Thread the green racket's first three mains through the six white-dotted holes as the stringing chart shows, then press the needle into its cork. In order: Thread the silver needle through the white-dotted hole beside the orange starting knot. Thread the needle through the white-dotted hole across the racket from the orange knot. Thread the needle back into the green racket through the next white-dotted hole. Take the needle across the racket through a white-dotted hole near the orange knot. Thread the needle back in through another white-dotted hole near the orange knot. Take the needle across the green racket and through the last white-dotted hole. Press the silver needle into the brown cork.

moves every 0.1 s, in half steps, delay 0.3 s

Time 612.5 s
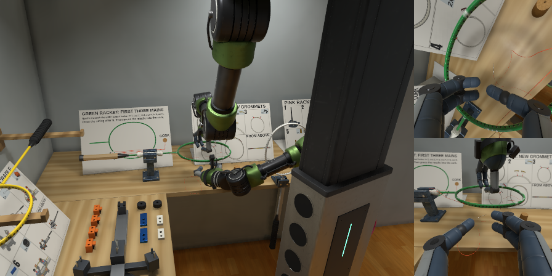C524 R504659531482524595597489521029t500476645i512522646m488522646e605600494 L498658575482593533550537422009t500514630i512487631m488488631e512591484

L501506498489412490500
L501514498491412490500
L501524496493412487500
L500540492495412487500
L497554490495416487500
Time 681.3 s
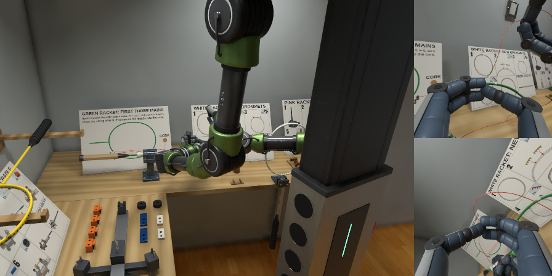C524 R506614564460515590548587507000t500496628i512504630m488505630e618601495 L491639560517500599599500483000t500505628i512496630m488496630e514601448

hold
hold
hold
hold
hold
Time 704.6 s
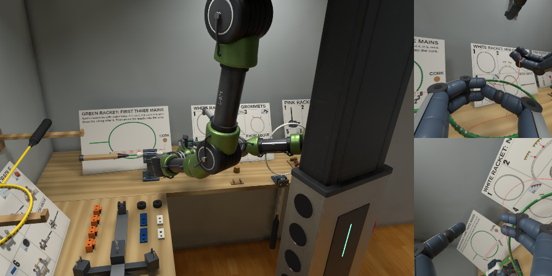C524 R505621569460515590548587507055t500463634i512535635m488536635e614601496 L488643559517500599599500483000t500505628i512496630m488496630e511600451

R550486439502512485500
R546488447502510485500
R538488457501508487500
R526492473
hold
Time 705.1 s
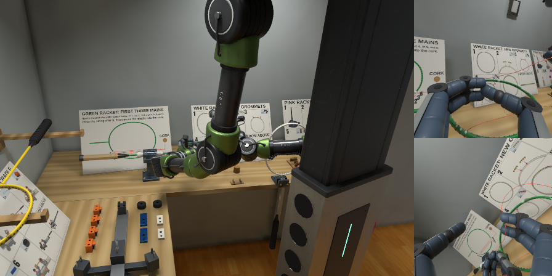C524 R513619558465517592555584505055t500463634i512535635m488536635e624601495 L488643559517500599599500483000t500505628i512496630m488496630e511600451

hold
hold
hold
hold
hold
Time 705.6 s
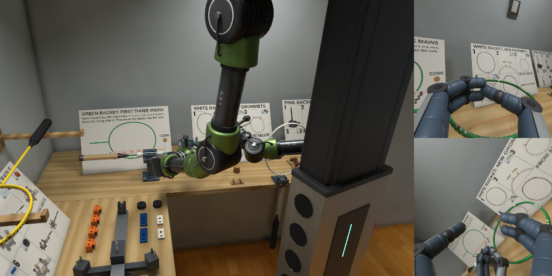C524 R518617552469519593559580504055t500463634i512535635m488536635e629600495 L488643559517500599599500483000t500505628i512496630m488496630e511600451

hold
hold
hold
hold
hold
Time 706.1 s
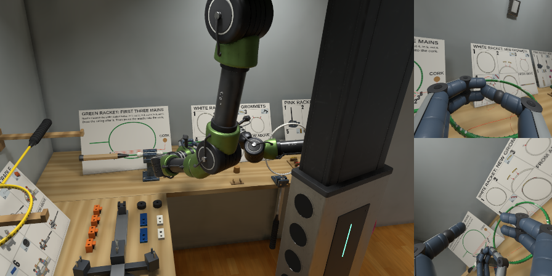C524 R518617552469519593559580504055t500463634i512535635m488536635e629600495 L488643559517500599599500483000t500505628i512496630m488496630e511600451

hold
hold
hold
hold
hold
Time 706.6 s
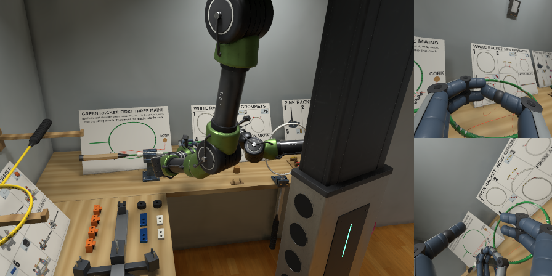C524 R518617552469519593559580504055t500463634i512535635m488536635e629600495 L488643559517500599599500483000t500505628i512496630m488496630e511600451

hold
hold
R501498498
R501488498e498490501 L502488499e499488502
R501472498e498472501 L502472499e499472502
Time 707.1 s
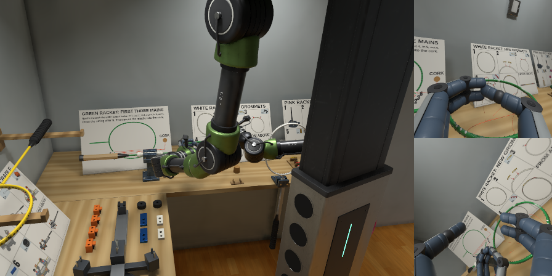C524 R518617552469519593559580504055t500463634i512535635m488536635e629600495 L488643559517500599599500483000t500505628i512496630m488496630e511600451

R501452498e500456500 L501450498e500456500
R501436498e502446499 L501436498e503446497
R501430498e502442499 L501430498e503444495
R502432499e502442499 L501434498e501442498
R502442499e500442500 L502440499e499442502
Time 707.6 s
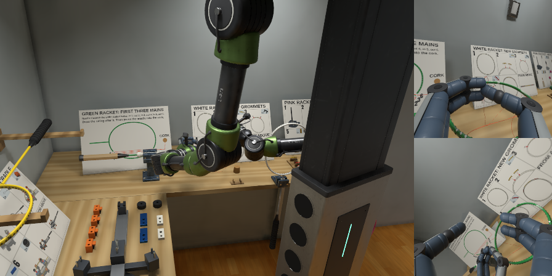C524 R518614552469518593559580504055t500463634i512535635m488536635e629597495 L488639560517500599599500483000t500505628i512496630m488496630e511597451

R502458499e496446501 L502456499e494444508
hold
hold
L501496498
hold
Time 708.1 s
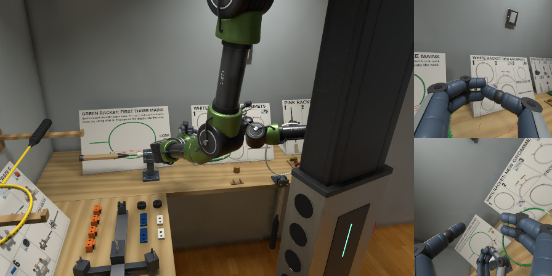C524 R518603552469519593559580504055t500463634i512535635m488536635e629586495 L488628559517500599599500483000t500505628i512496630m488496630e512586450

hold
hold
hold
hold
hold
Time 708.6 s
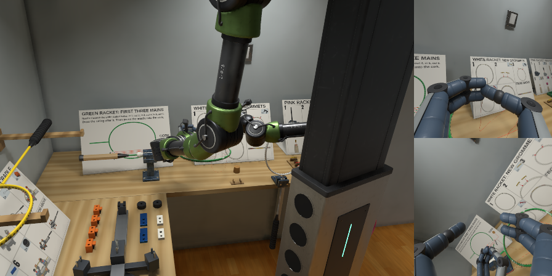C524 R518601552469519593559580504055t500463634i512535635m488536635e629583495 L488626559517500599599500483000t500505628i512496630m488496630e511584451

hold
hold
hold
hold
hold
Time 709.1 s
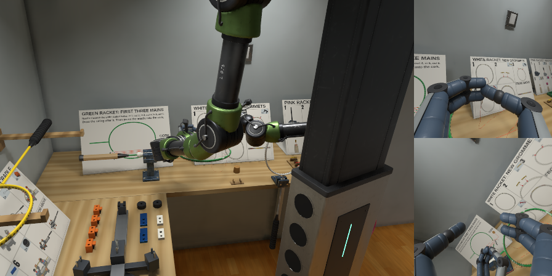C524 R518601552469519593559580504055t500463634i512535635m488536635e629583495 L488626559517500599599500483000t500505628i512496630m488496630e511584451

hold
hold
hold
hold
hold
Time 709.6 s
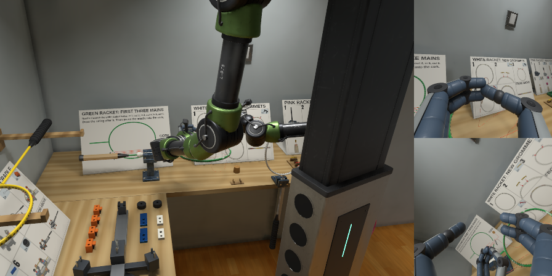C524 R518601552469519593559580504055t500463634i512535635m488536635e629583495 L488626559517500599599500483000t500505628i512496630m488496630e511584451

hold
hold
hold
hold
hold
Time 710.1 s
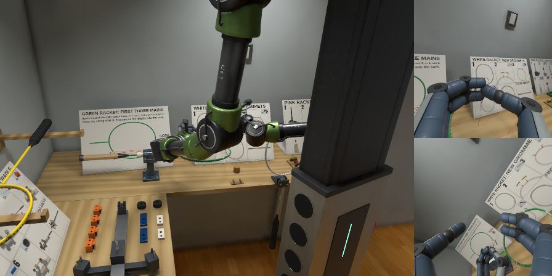C524 R518601552469519593559580504055t500463634i512535635m488536635e629583495 L488626559517500599599500483000t500505628i512496630m488496630e511584451

hold
hold
hold
hold
hold
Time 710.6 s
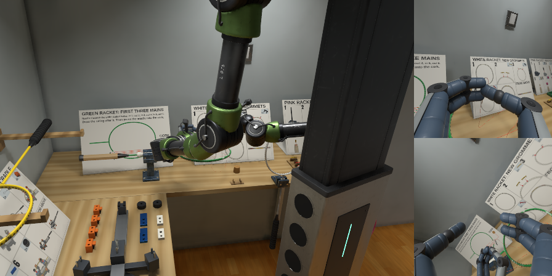C524 R518601552469519593559580504055t500463634i512535635m488536635e629583495 L488626559517500599599500483000t500505628i512496630m488496630e511584451

hold
hold
hold
hold
hold
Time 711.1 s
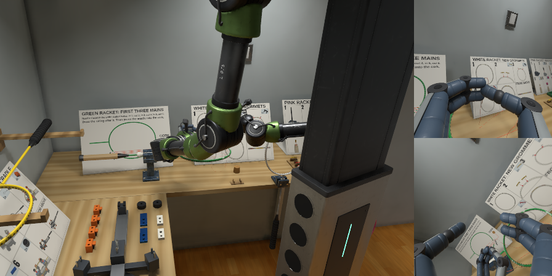C524 R518601552469519593559580504055t500463634i512535635m488536635e629583495 L488626559517500599599500483000t500505628i512496630m488496630e511584451

hold
hold
hold
hold
hold
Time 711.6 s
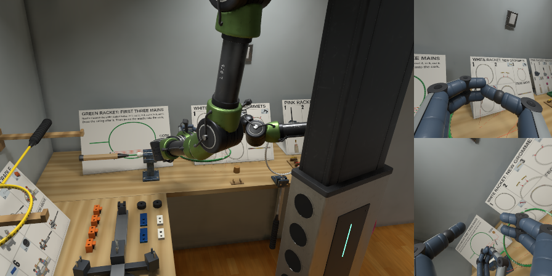C524 R518601552469519593559580504055t500463634i512535635m488536635e629583495 L488626559517500599599500483000t500505628i512496630m488496630e511584451

hold
hold
hold
hold
hold
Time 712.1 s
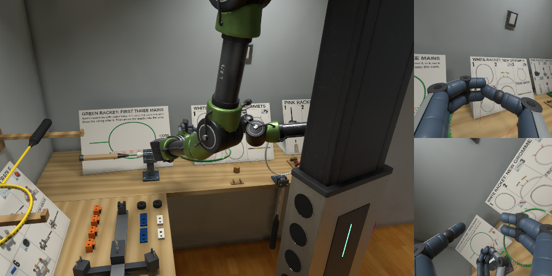C524 R518601552469519593559580504055t500463634i512535635m488536635e629583495 L488626559517500599599500483000t500505628i512496630m488496630e511584451

hold
R505508486503500495500t500502498i500499498m500498498 L501498502491502506500
R508520473503500487500t500510495i500490495m500489495 L502498506482502511500
R512534460505498480500t500512496i500488496m500488496 L501500510468504521500
R514542451506498474500t500499500i500501500m500501500 L501502512459506525500
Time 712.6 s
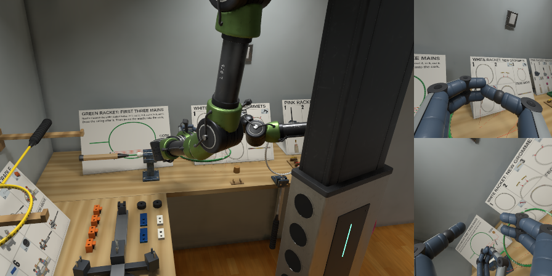C524 R518601552469519593559580504055t500463634i512535635m488536635e629583495 L488626559517500599599500483000t500505628i512496630m488496630e511584451

R515552440507496469500t500506497i500495498m500495498 L500502515452506529500
R514558434506496466500t500504499i500496499m500496499 L500502515448506532500
R513562432505496464500t500508496i500494497m500494497 L500502516446506533500
R512564435506496461500t500511495i500491497m500492497 L500502516446506533500
R507566440506496461500t500502500i500498500m500498500 L500502516446504533500t500497499m500503499
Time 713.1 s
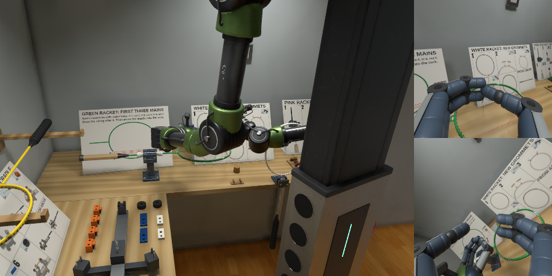C524 R520607545471519594569572507040t500471631i512528632m488528632e630583497 L488627561519522596597508479000t500505628i512496630m488496630e513584449

R499570449508496459500t500497502i500501501m500501501 L500504516448504532500t500497498i500503498m500503498
R491570457507496457500 L501508518448504532500
R485570465507494457500i500502501 L501512520448506532500t500499499i500502499m500502499
R478568473507494455500t500499501 L501516520446506533500t500498499
R478568479507494455500m500500501 L501518518446506533500
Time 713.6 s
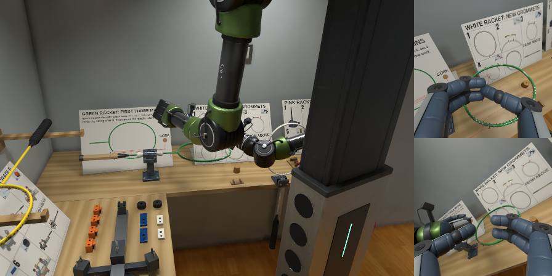C524 R521620533474522594585552512024t500479628i512521630m488521630e629583499 L488629565514557581594519470000t500505628i512496630m488496630e512584453

R475568484507496457500 L503520518446506533500
R476568488507496457500 L504522515446506533500t500498499
R473564491506496459500 L504526514446506533500
R474562494506496461500 L503528512448506532500
R473562501504496468500 L504536507454506529500t500497499i500503499m500503499
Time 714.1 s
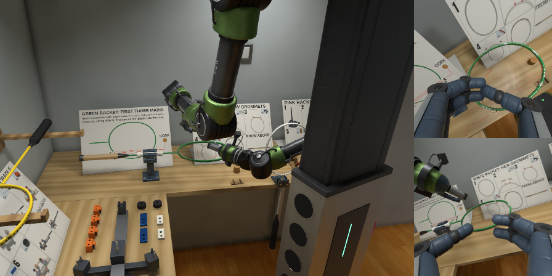C524 R517634528478524595596524517029t500476630i512522631m488523631e621584498 L488633568501583555587526459000t500505628i512496630m488496630e508581465

R470562506502496477500 L505544505462504522500t500497498m500503498
R469558508502498483500 L506554498473504515500
R467554509501498487500 L504558493482502511500t500499499i500501499m500502499
R469548508501498489500 L503560489489502507500m500501499
R471542509502498491500 L505556488491500504500
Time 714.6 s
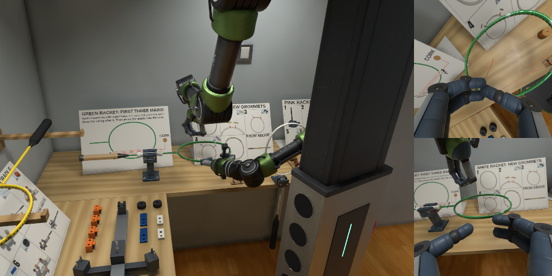C524 R512646528481524595598499520029t500477630i512522631m488522631e609584495 L488641570485596526580527446000t500504629i512496630m488496631e507575482

R477534508500500492500 L504544491495500503500t500498499i500502499m500502499
R484528508500500494500 L503532495497500503500t500497499i500503499
R491518506 L503520495m500503498
Lt500498499i500502499m500502499
Lm500503499
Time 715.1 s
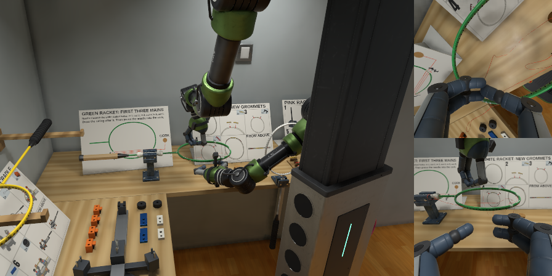C524 R506655529482524595598492521029t500477630i512522631m488522631e595582492 L489651569480597517578526443000t500505628i512496630m488496630e507572487

hold
Lt500497499
hold
hold
Li500503498
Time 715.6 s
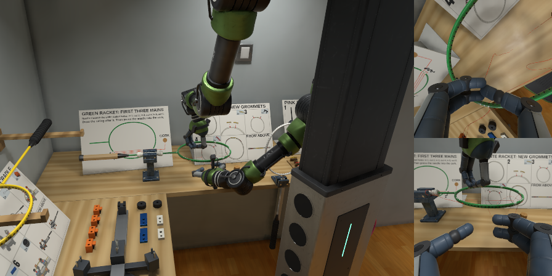C524 R505658530482524595597490521029t500477630i512522631m488522631e591581492 L489655568480597516578526443000t500505629i512496631m488496631e507572488

hold
hold
hold
hold
hold
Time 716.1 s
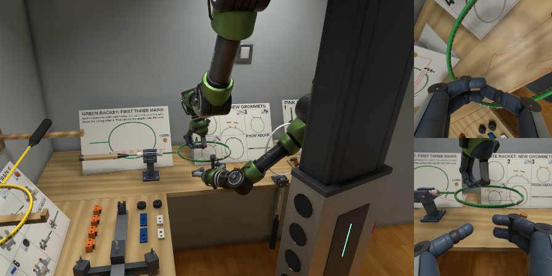C524 R505658531482524595597490521029t500477630i512522631m488522631e591581492 L489655568480597516578526443000t500504629i512496631m488496631e507572488

hold
hold
hold
hold
hold
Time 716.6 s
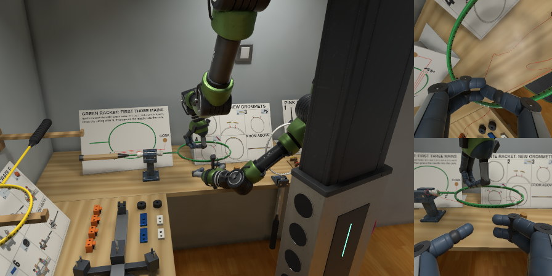C524 R505658530482524595597490521029t500477630i512522631m488522631e591581492 L489655568480597516578526443000t500504629i512496631m488496631e507572488

hold
hold
hold
hold
hold
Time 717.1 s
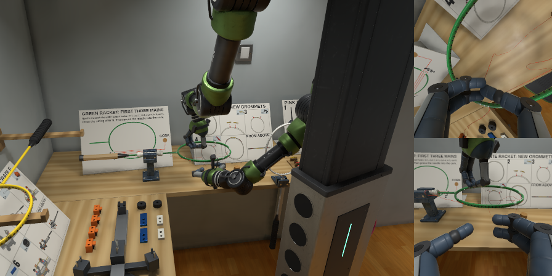C524 R505658530482524595597490521029t500477630i512522631m488522631e591581492 L489655568480597516578526443000t500504629i512496631m488496631e507572488

hold
hold
hold
hold
hold
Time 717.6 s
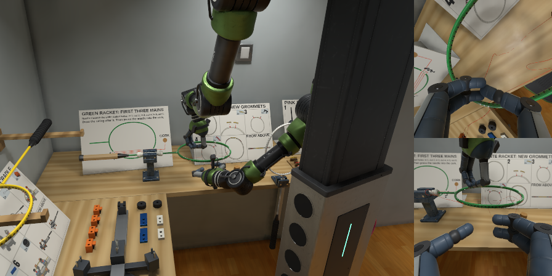C524 R505658530482524595597490521029t500477630i512522631m488522631e591581492 L489655568480597516578526443000t500504629i512496631m488496631e507572488

hold
hold
hold
hold
hold
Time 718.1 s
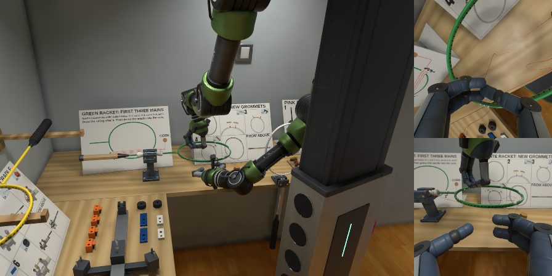C524 R505658530482524595597490521029t500477630i512522631m488522631e591581492 L489655568480597516578526443000t500504629i512496631m488496631e507572488

hold
hold
hold
hold
hold
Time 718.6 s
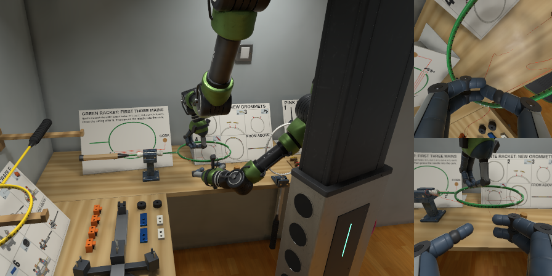C524 R505658530482524595597490521029t500477630i512522631m488522631e591581492 L489655568480597516578526443000t500504629i512496631m488496631e507572488

hold
hold
hold
hold
hold
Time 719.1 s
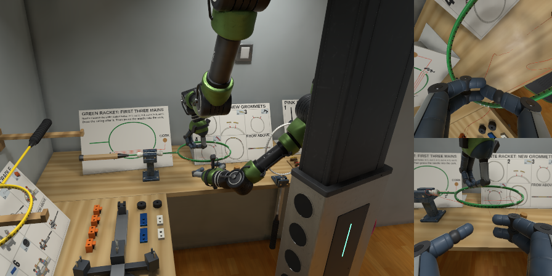C524 R505658530482524595597490521029t500477630i512522631m488522631e591581492 L489655568480597516578526443000t500504629i512496631m488496631e507572488

hold
hold
hold
hold
hold
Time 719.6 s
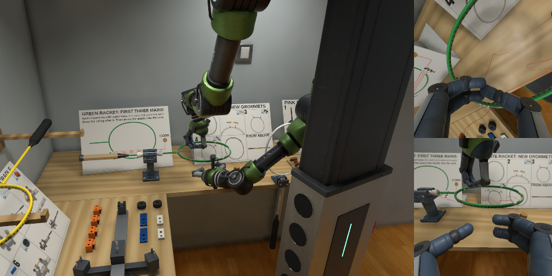C524 R505658530482524595597490521029t500477630i512522631m488522631e591581492 L489655568480597516578526443000t500504629i512496631m488496631e507572488

hold
hold
hold
hold
hold
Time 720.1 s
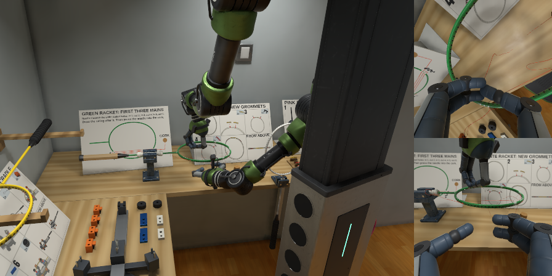C524 R505658530482524595597490521029t500477630i512522631m488522631e591581492 L489655568480597516578526443000t500504629i512496631m488496631e507572488

hold
hold
hold
hold
hold
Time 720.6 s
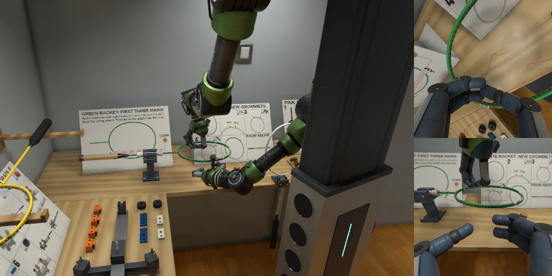C524 R505658530482524595597490521029t500477630i512522631m488522631e591581492 L489655568480597516578526443000t500504629i512496631m488496631e507572488

hold
hold
hold
hold
hold
